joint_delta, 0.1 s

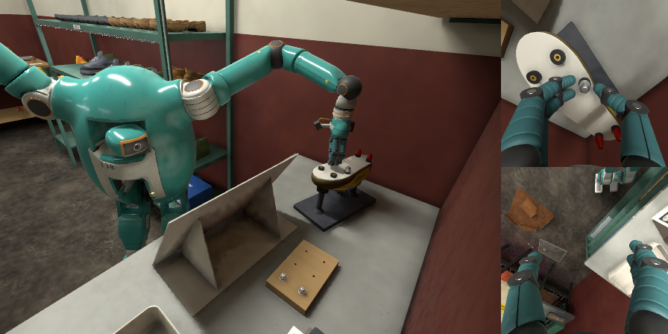R joints -5 147 35 84 -36 101 114, 365 -306 467, 0 0 -100, 0 100 0, 126, tips 0 -75 146, 12 74 147, -12 74 147. L joints 83 143 -98 96 -68 77 138, 117 683 198, 0 0 -100, -99 16 0, 26, tips 0 22 146, 12 -21 147, -12 -21 146. Torso joints 478. Base. Camera 850 334 600, -86 8 -51, 7 100 4

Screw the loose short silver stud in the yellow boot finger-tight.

R501500500500500500500500 L502500500498500502520499t500500500i500501500m500500500 B500500500
